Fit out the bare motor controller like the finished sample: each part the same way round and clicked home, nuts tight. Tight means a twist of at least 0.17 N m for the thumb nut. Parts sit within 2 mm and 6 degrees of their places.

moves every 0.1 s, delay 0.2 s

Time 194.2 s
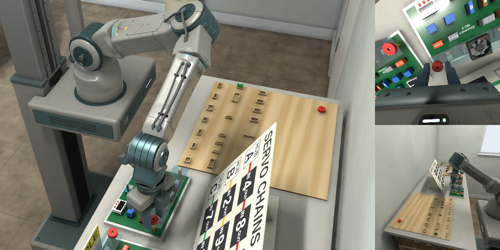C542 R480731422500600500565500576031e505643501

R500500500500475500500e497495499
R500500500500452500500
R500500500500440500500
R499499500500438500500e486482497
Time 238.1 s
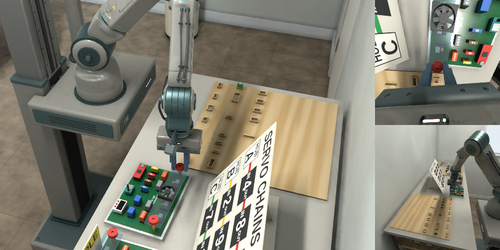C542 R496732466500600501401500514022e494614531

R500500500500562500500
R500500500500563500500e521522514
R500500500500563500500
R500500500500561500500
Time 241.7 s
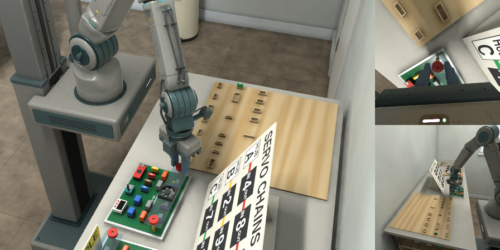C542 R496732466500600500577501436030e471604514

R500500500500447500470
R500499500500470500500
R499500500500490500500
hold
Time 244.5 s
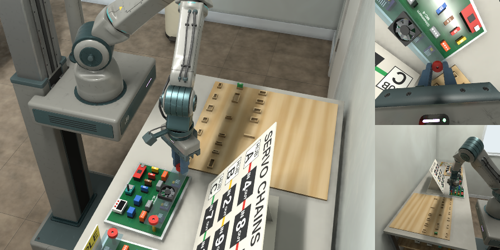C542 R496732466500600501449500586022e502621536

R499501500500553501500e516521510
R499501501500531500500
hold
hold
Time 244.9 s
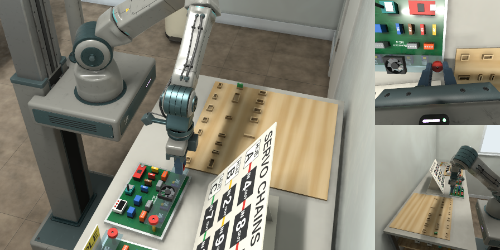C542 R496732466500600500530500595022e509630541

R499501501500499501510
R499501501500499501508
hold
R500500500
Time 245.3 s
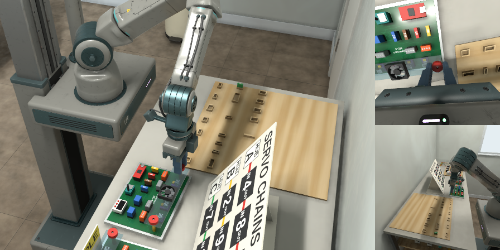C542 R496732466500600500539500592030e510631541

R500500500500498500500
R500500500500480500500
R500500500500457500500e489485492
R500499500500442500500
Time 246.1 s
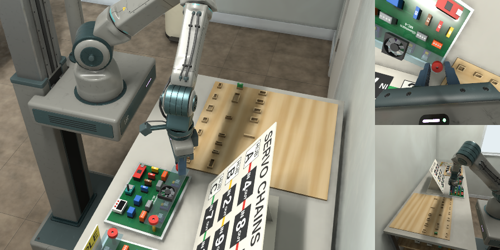C542 R496732466500600500467500594030e504623537

R500499500500438500500e479482485
R499499499500438500500
R500500501500438501500
R500500500500438500500e480488486
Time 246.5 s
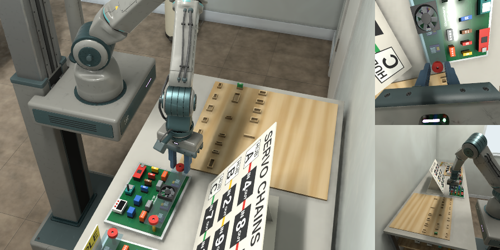C542 R496732466500600500406500534030e495615532

R500500500500437500500
R499500500500438500500
R500499500500438500500
R500500500500438501500
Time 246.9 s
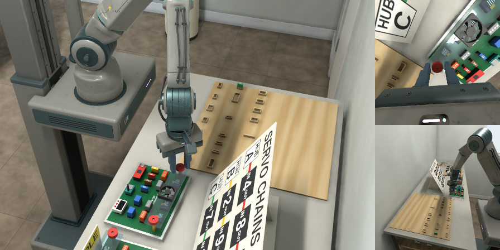C542 R496732466500600500415500448030e487609526

R500500500500438501500e484494488
R500500500500438500500
R500499500500438500500
R499499500500438500500
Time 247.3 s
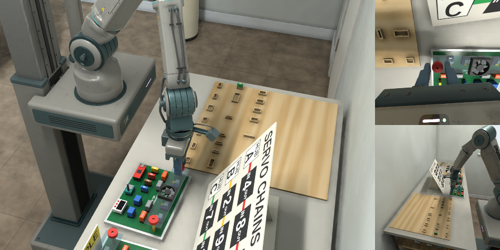C542 R496732466499600500487500401030e479606520

R500500500500438500500e487496489
R500500500500438500500
R500500500500438500500
R499500500500438500500
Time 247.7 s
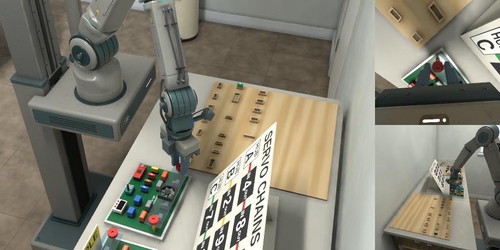C542 R496732466500600500569500428030e472604514

R499500500500439500470
R500500500500458500500
R500500500500482500500
hold
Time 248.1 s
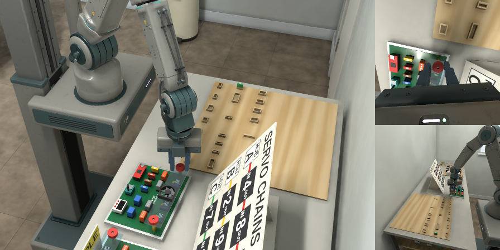C542 R496732466500600500600500508023e466603510

R500500500500501500500
R500500500500518500500
R500500500500540500500
R500500500500553500500
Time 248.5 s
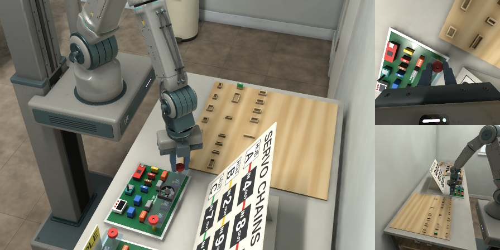C542 R496732466500600500597500524023e465603509

R500500500500556500500
R500500500500556500500
R500500500500556500500
R500500500500556500500e516504512
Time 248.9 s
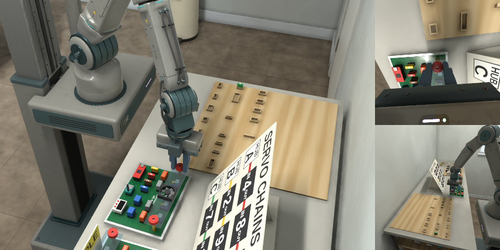C542 R496732466500600500591500459023e468603512

R500500500500556500500
R500500500500556500500
R500500500500556500500
R500500500500556500500
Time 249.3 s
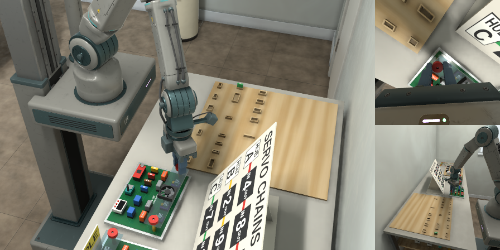C542 R496732466500600500534500406023e474604516

R500500500500556500500e518507513
R500501499500556500500
R501501499500555500500
R501501499500555500500
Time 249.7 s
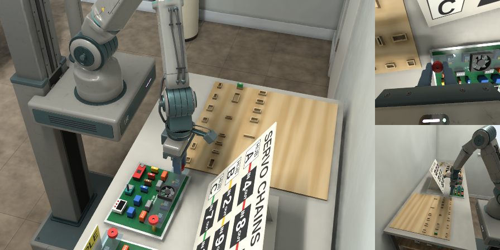C542 R496732466500600500456500410023e480606521

R501501499500556500500e519511514
R500501500500556500500
R500501500500555500500
R500501500500547500500
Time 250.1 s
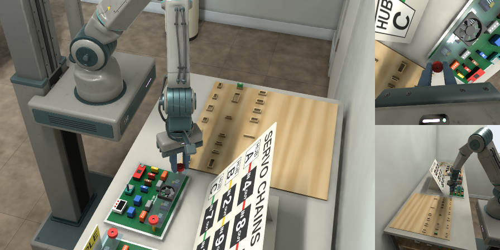C542 R496732466500600501409500460023e488610526

R500501500500537500500e515511510
R500501500500530500500
R500501500500528500500
R500501500500528500500
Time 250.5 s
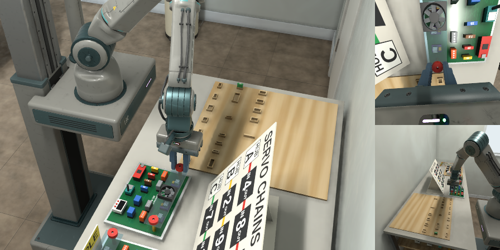C542 R496732466500600501405500530023e494615531

R500501500500528500500
R500501500500528500500
R500501500500528500500
R500501500500528500500e512511508
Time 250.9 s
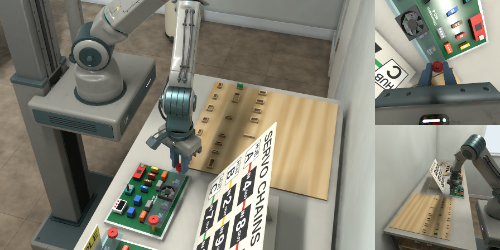C542 R496732466500600501428499570023e498618534

R500501500500528500500
R500501500500522500500
R500501500500515500500
R500501500500511500500
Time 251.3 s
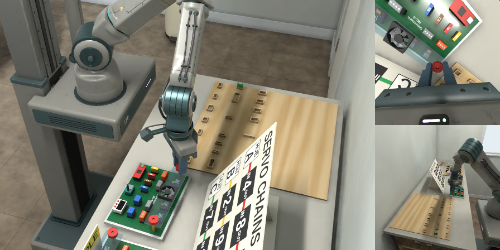C542 R496732466500600501461499592023e502622536

R500500500500500500500
hold
hold
hold
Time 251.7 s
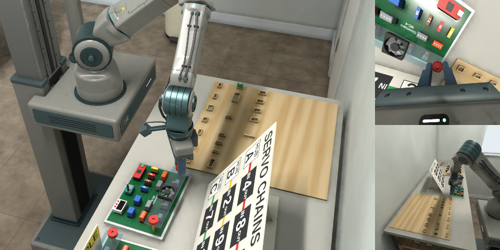C542 R496732466500600500475500597023e504623537

R500500500500499500500
hold
R500500500500505500500
R500500500500512500500
R500500500500513500500
hold
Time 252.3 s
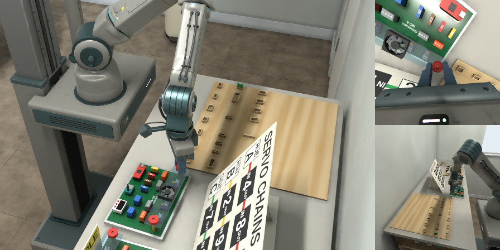C542 R496732466500600500474500597022e503623537

hold
hold
R499500500500501500510
R499500500500501500507
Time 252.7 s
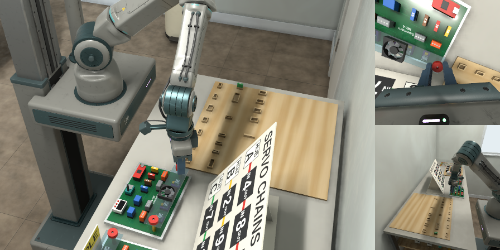C542 R496732466500600500484500599023e504624538

hold
hold
hold
hold
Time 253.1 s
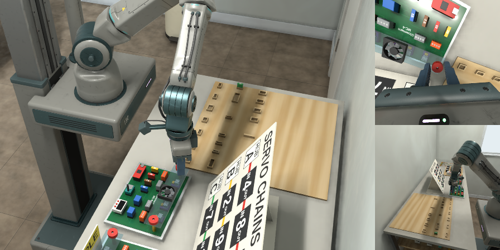C542 R496732466500600500485500599030e504624538

R500495500
R500488499
R497476497500501500500
R491467492500503500540e490489505
R479461481500508500500e490489496
R467462472500512500500e490491483
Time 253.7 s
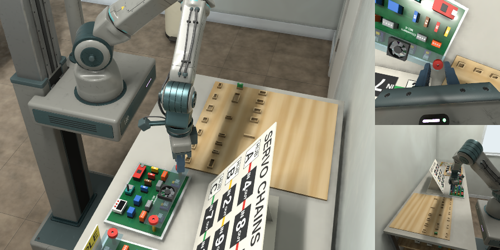C542 R495729466500600500485500599030e502621539

R460469466501514501500
R461479467500514501500
R473490476500510501500
R485497487500505500500
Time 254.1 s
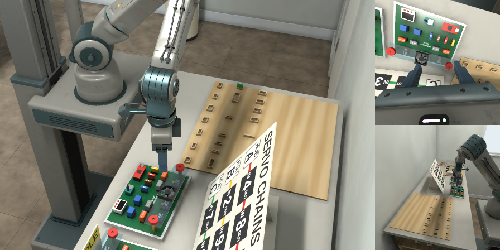C542 R486714457500600500498500600070e498618534

R494500495500502500500
hold
hold
hold
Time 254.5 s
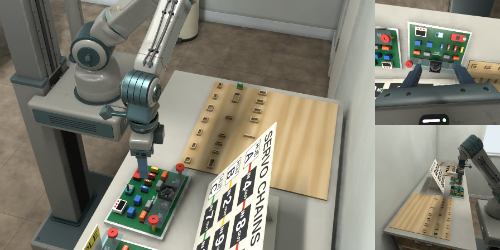C542 R476710448500600501510499599070e497618526

hold
hold
hold
hold
